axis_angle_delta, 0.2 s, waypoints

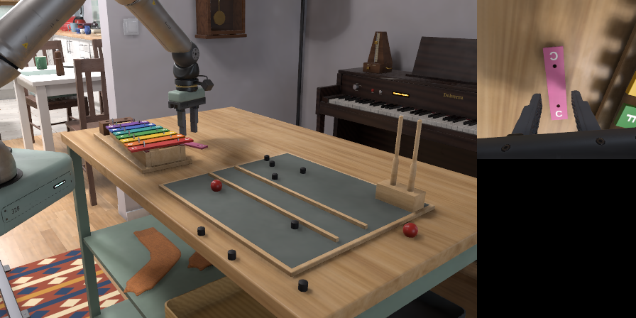R 306 506 846, 0 0 -100, -37 -93 0, 38. Base. Camera 776 -671 1186, -24 91 -32, 97 26 0

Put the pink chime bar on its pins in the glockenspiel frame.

position: 0.9 -0.3 0.3; rotation: 0.87 -0.49 -0.04 0.3; gripper: 3.9
base: 0.0 0.0 0.0
